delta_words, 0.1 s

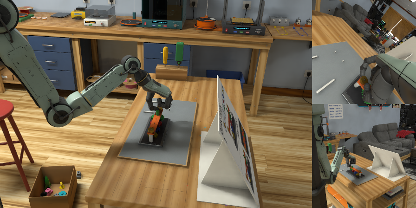R 25 668 1204, 1 100 -1, 100 -1 8, 2, tips 9 41 129, 36 70 131, 8 54 84, -13 50 75. Base. Camera 740, 1 47 88, 100 -1 0

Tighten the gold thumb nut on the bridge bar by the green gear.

R right 0 close 2t506504498i495496497m500500500r500500499 B500500500
